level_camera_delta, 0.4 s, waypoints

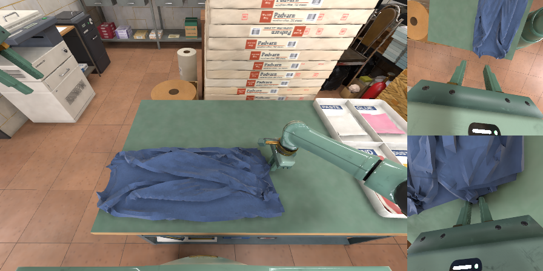R 286 612 348, -5 100 0, 0 0 100, 19. L -405 215 346, 28 95 17, 0 17 -98, 40. Base. Head 0 50. Camera 1445, 0 77 64, 100 0 0

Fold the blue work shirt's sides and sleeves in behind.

R500500501499500500489 L500500500500500501500 B500499500
